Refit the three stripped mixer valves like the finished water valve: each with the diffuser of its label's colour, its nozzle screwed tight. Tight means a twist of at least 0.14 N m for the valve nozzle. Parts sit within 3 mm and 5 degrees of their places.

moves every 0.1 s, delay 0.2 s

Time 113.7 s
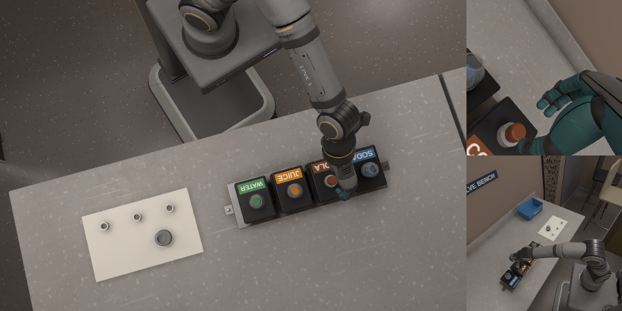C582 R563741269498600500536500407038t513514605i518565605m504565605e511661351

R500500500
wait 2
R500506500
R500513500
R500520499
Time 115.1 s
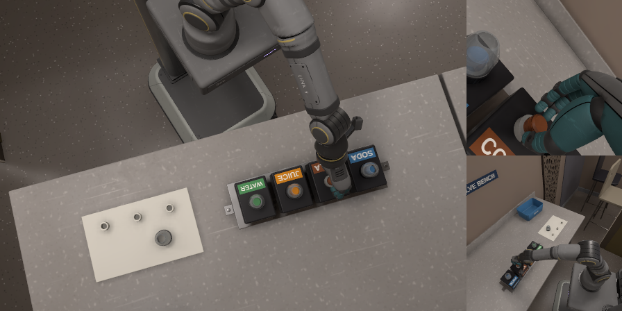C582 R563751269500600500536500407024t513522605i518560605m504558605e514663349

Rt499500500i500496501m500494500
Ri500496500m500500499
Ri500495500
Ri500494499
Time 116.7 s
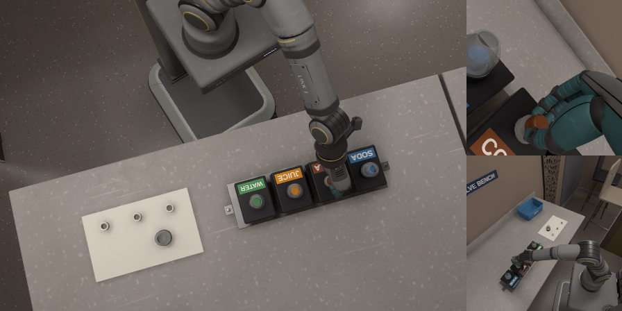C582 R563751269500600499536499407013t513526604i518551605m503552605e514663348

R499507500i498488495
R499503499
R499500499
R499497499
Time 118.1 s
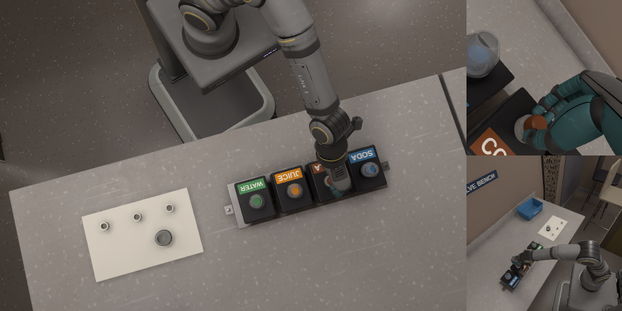C582 R563751269500600500536500407017t513524605i518553605m504554605e514663349

R499481500t500490500i500511500m500510500
R497469499t500486500i500515500m500515500
R492462497t500487500i500514500m500513500
R478462492
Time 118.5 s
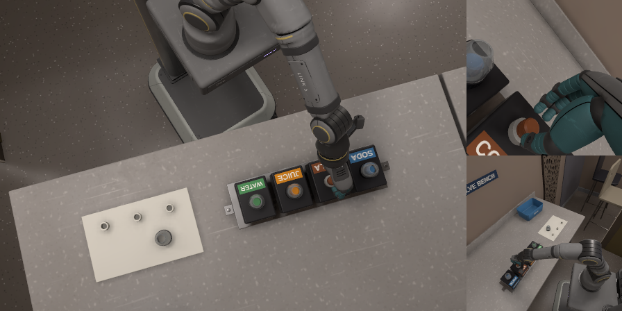C582 R562746269500600500536500407031t513517605i518561606m504561605e512662349

R462468487
R448480483
R442491480m500501500
R439498479
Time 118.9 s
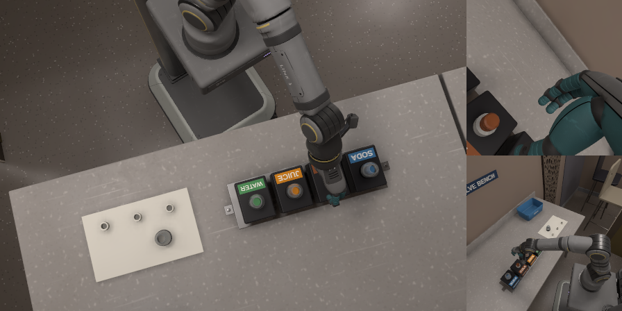C582 R553733266500600500536500407053t513507605i518572606m503571605e504659352

R439500479
R439500479
R439500479
R439500479
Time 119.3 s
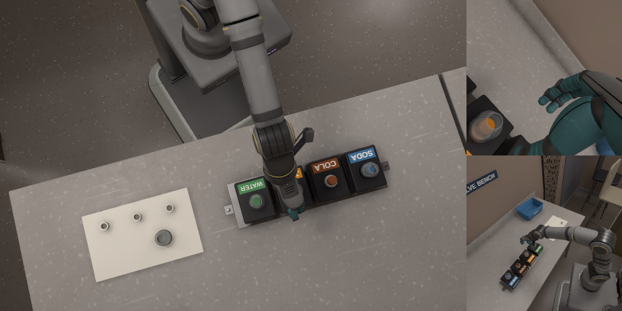C582 R530732258500600500536500407054t513506605i518572606m503572605e497657352

R439500479
R439500479500500500500
R439500479
R439500479
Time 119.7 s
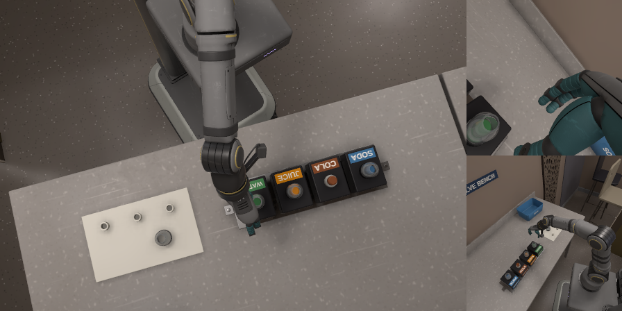C582 R507732250500600500536500407054t513506605i518572606m503572605e493658348

R440500479
R440501479
R440504480
R443512481
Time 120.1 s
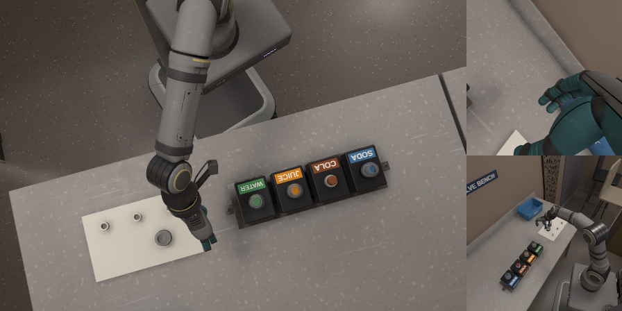C582 R484732243500600500536500407054t513506605i518572606m503572605e490661339

R448522483
R462531487e487520473
R476536492
R489532496
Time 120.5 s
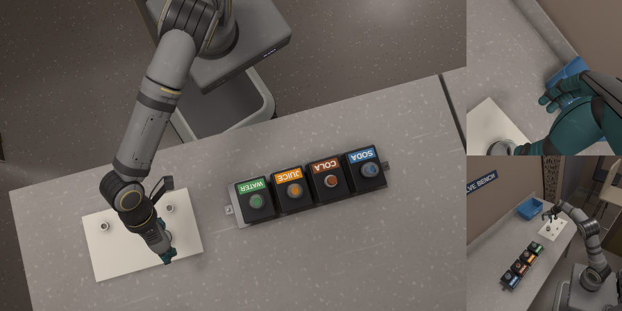C582 R463738236500600501536500407054t513506605i518572606m503572605e483667328

R496525498
R500514499
R500506500
hold
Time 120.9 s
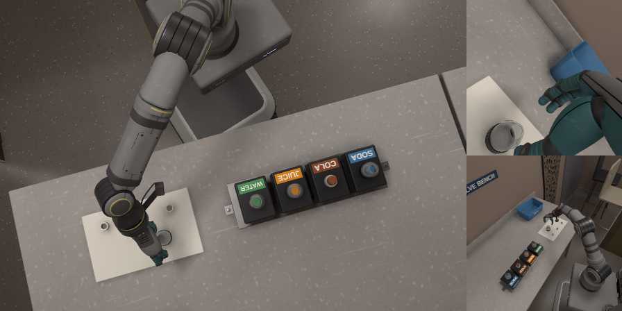C582 R459749234500600500536500407054t513506605i518572606m503572605e480673322

hold
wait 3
R502499500
hold
hold
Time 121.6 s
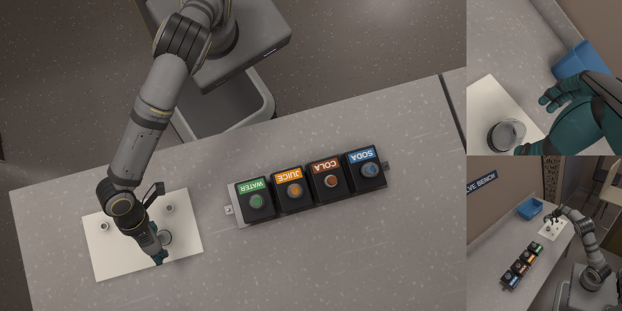C582 R459750234500600500536500407054t513506605i518572606m503572605e480673321

R500500500
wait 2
R501506500
R501513500
R501521500
R501524500
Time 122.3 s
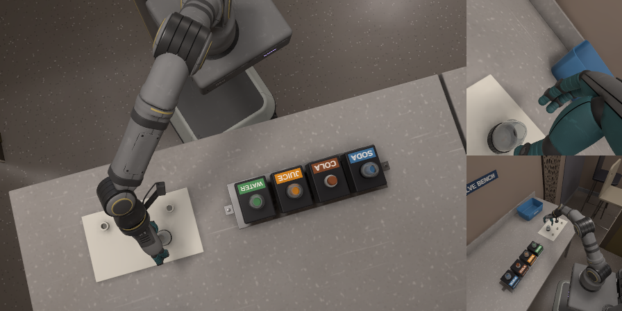C582 R459750234500600500536500407054t513506605i518572606m503572605e480673321

R501524500
R500523500t500502500i499498500m500497500
R500518500t500504500i499496500m500495500
R500514500i500496500m500495500
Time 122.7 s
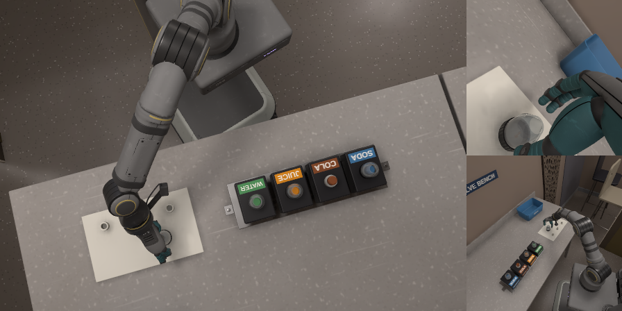C582 R459759234500600500536500407054t513506605i518572606m503572605e479676319

R501507500t500504500i500496500m500495500
Rt500504500i500495500m500495500
Ri500495500m500495500
R500500500t499504500i500495500m500495500
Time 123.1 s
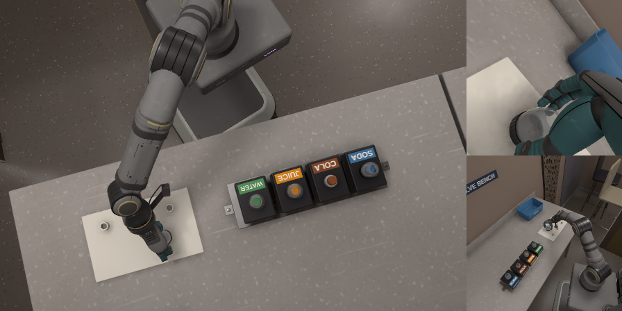C582 R459764234500600500536500407045t513510605i518568606m504567605e478678317

Rt499504500i500494500m500495500
Rt500504500i500494500m500495500
Rt500505500i500494500m500495500
Rt500501500i500498500m500499500
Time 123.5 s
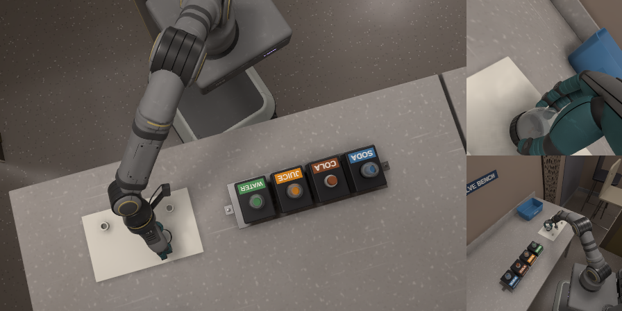C582 R459764234500600500536500407035t513514605i518562606m504561605e478678317

Rt500507499i500496499m500498499
Rt501512497i500493498m500497498
Rt501516496i500491497m500495498
Rt501514497
Rt501515497i499490497m500494498
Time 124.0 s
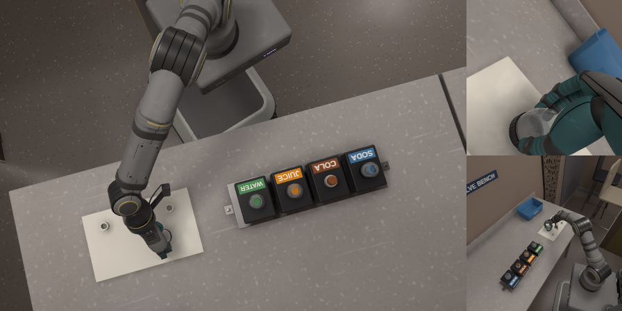C582 R459764234500600500536500407031t513515605i518558606m503559605e478678317

R500495500i499490498
R500487500
R501475500500499500500
R502463500500497500500
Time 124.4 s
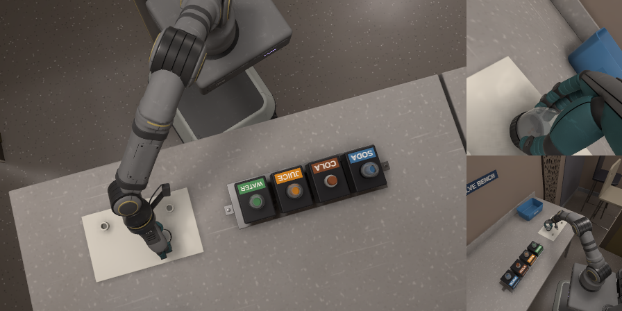C582 R459764234500600500536500407030t513516604i518558605m503559605e478677317

R504456501500492500500
R507453502500485500500
R513456504500481500500
R519460506500479500500
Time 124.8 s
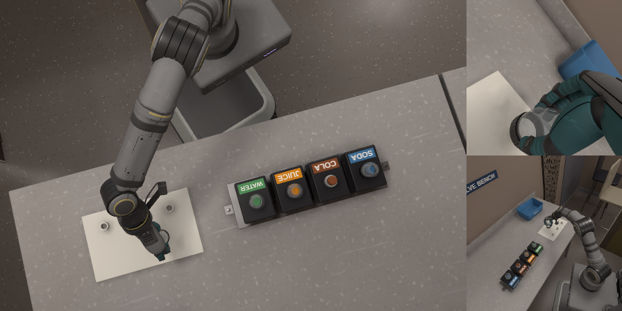C582 R460752235500600500540500408030t513516604i518558605m503559605e479674321

R527466509500479500500
R533473511501479500500
R538481512501479500500
R541487513500479500500
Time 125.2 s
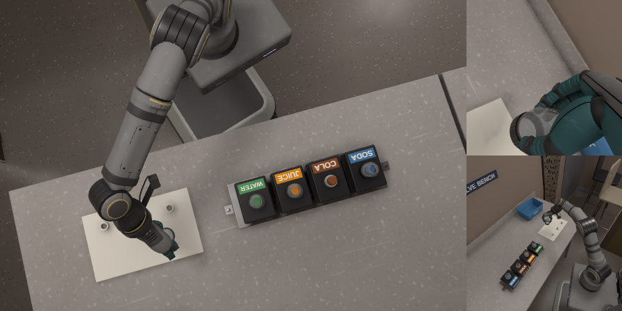C582 R466737237500600499562500422030t513516604i518558605m503559605e480670324

R543493514500479499500
R543497515500479499500
R543499514501479500500
R543499514501478500500
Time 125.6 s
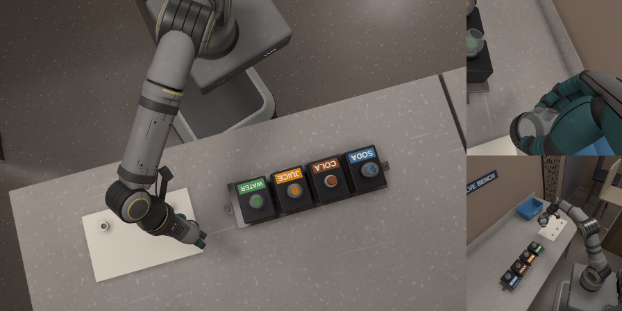C582 R481731242500600499581500442030t513516604i518558605m503559605e483668327

R543500514501479500500
R543500514500479499500
R543500515500479500500
R542500515500479500500
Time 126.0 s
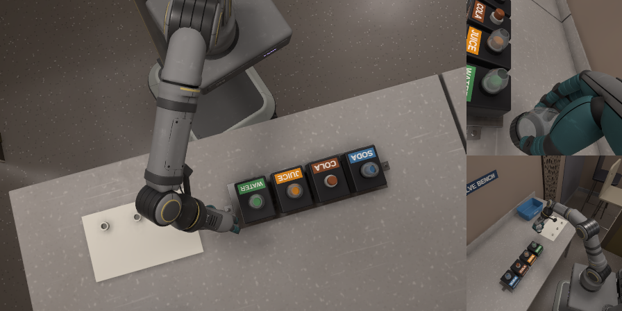C582 R498731247500600500594500467030t513516604i518558605m503559605e486667328

R543500514500479500500
R543500514500479500500e514505495
R543500514501479500500e515505495
R543500515501479500500e515506494
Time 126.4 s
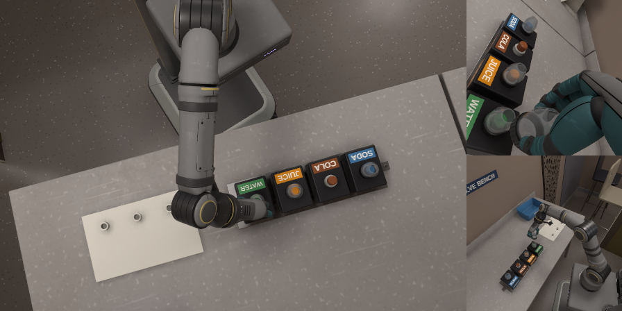C582 R514731253500600500600500494030t513516604i518558605m503559605e489667328

R542500514500479499500t500515497m501494499
R543500514500479499500
R543499514500479499500
R543499514500479500500
